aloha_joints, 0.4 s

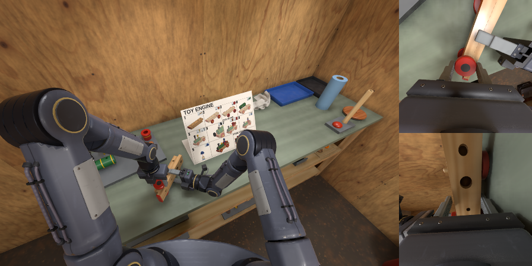R joints -16 82 -2 97 -58 -62 86, 448 182 49, 25 95 -17, -5 -17 -98, 66. L joints -7 32 -14 120 -18 29 11, 384 215 89, -1 -7 -100, 0 -100 7, 51. Torso joints 595. Base. Camera 54 8 770, 69 6 -72, 9 -100 0
[-0.130, 0.557, -0.249, 2.097, -0.306, 0.504, 0.187, 0.46, -0.279, 1.426, -0.029, 1.695, -1.020, -1.075, 1.507, 0.60, 0.595, 0.000, 0.000, 0.000]

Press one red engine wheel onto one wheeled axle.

[-0.122, 0.589, -0.251, 2.095, -0.307, 0.474, 0.188, 0.37, -0.279, 1.426, -0.029, 1.694, -1.021, -1.074, 1.509, 0.60, 0.595, 0.000, 0.000, 0.000]
